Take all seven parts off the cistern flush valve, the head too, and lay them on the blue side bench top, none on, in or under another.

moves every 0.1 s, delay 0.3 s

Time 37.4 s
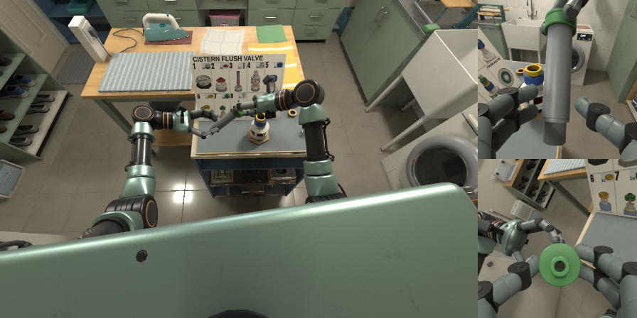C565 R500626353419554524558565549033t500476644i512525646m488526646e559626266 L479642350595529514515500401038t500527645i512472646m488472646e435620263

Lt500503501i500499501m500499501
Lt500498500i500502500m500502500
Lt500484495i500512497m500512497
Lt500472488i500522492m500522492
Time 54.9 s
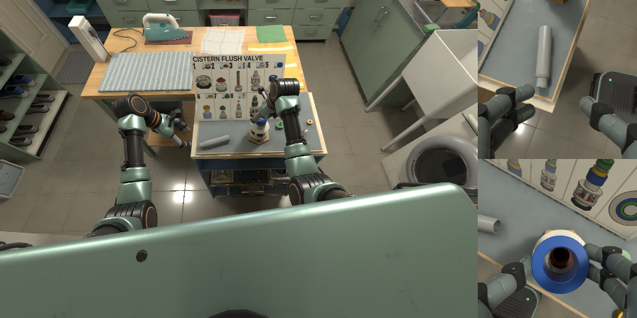C565 R524660372480594528582500557046t500470645i512533646m488533646e548621278 L449657345544588515532500405046t500532646i512468647m488469647e435621259

hold
R509499501500499500500
R519498504
R533499508500499500500
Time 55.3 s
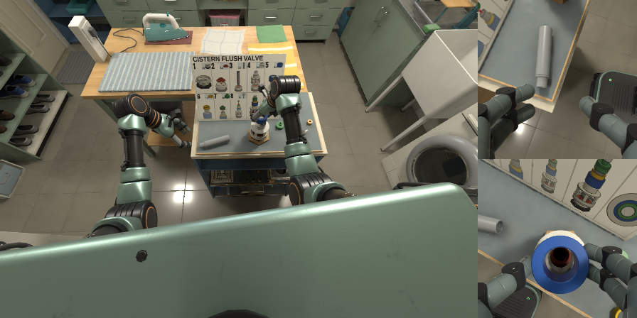C565 R524659372480594528582500557046t500470645i512533646m488533646e548620278 L449657345544588515532500405046t500532646i512468647m488469647e435621259

R544500512500498500500
R554503515
R559508517500498501500
R557519516500497501500
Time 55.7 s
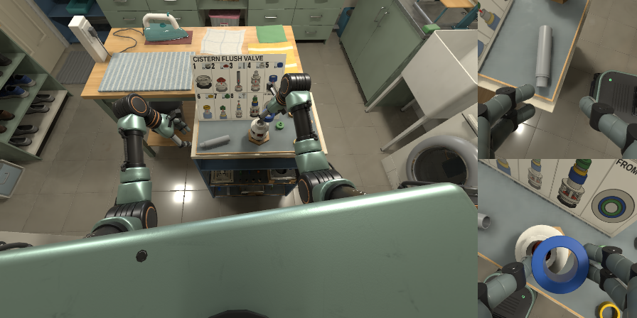C565 R535659375480594528581500558046t500470645i512533646m488533646e555620281 L449657345544588515532500405046t500532646i512468647m488469647e435621259

R550530514500497500500
R539542510500497499500
R527549507
R514546502501498500500
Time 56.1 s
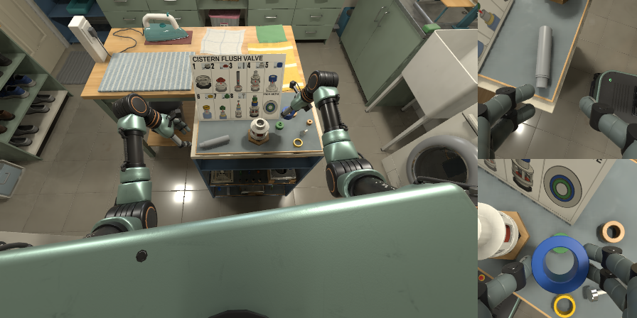C565 R558665382478594526579501561046t500470645i512533646m488533646e572615286 L448657345544588515532500405046t500532646i512468647m488469647e434621259

R506540500
R501528499
R499516499
R499506498
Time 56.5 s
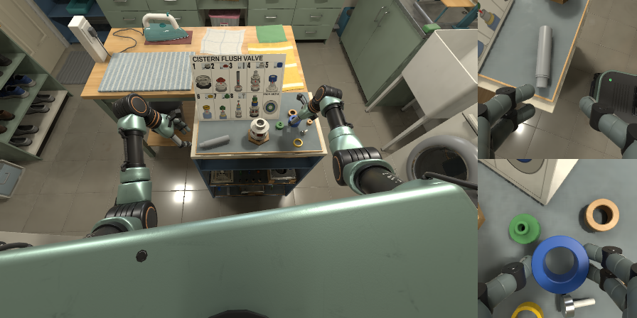C565 R569685385477594526577501564046t500470645i512533646m488533646e576610292 L448657345544588515532500405046t500532646i512468647m488469647e434621259

R499500498500500499500
hold
hold
hold
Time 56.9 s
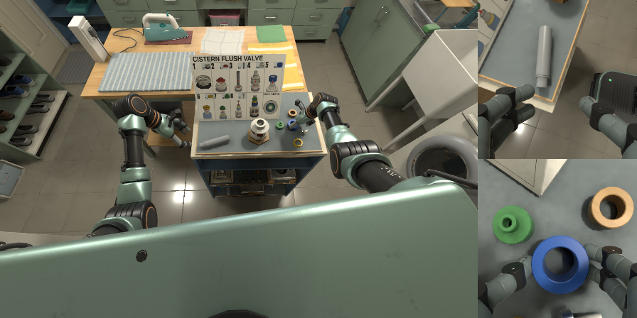C565 R569692385477594526577501564046t500470645i512533646m488533646e574608296 L449657345544588515532500405046t500532646i512468647m488469647e434622259

hold
R499498498
R498498498
hold
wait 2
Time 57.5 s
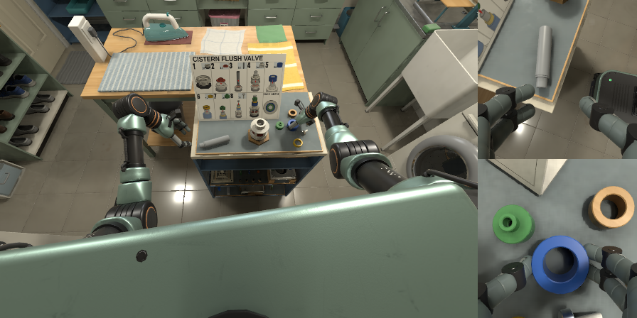C565 R569692385478594526577501564046t500470645i512533646m488533646e574608296 L449657345544588515532500405046t500532646i512468647m488469647e434622259

R500499498t500517495i500485497m500485497
Rt500501500i500499500m500499500
Rt500499500i500501500m500501500
Rt500498500i500503500m500503500
Rt500497500i500504500m500504500
R500496499t500492500i500507500m500507500
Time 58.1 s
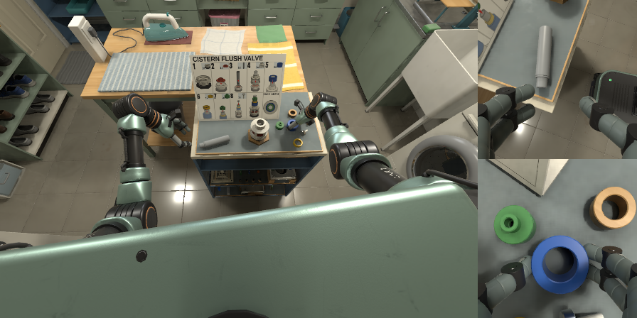C565 R569692385478594526577501564048t500468645i512534646m488534646e574608296 L449657345544588515532500405046t500532646i512468647m488469647e434622259

R500490499t500492500m500505500
R500483499500502500500t500496500i500501500m500501500
R499474498498511500500
R499467498495523501500
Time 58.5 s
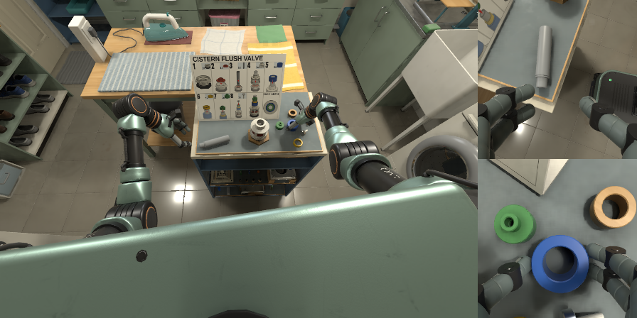C565 R569692385478594526577501564057t500464645i512538646m488538646e574608296 L449657345544588515532500405046t500532646i512468647m488469647e434622259

R499464499493532502500
R498465499491537502500
R495468499491539501500
R491470499491539501500
